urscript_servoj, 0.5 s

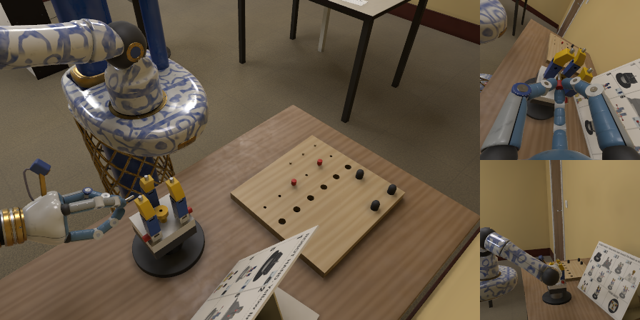R joints 85 65 49 80 14 93 -35, 408 -231 175, 18 93 -32, 98 -18 3, 8, tips 0 -14 146, 10 5 146, -9 5 145. Torso joints 571. Base. Camera 873 -322 704, -54 45 -71, 66 75 -2
servoj([1.4842, 1.1339, 0.8512, 1.3880, 0.2480, 1.6158, -0.6187])
rq_move(241)
set_thumb([0.000, -0.014, 0.146])
set_index([0.010, 0.005, 0.146])
set_middle([-0.009, 0.005, 0.145])
set_torso([0.571])
set_base([0.000, 0.000, 0.0000])

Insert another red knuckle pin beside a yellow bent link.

servoj([1.4985, 1.1466, 0.8698, 1.4364, 0.2257, 1.5663, -0.6180])
rq_move(255)
set_thumb([0.000, -0.004, 0.141])
set_index([0.001, -0.004, 0.140])
set_middle([-0.006, 0.003, 0.144])
set_base([0.000, 0.000, -0.0001])
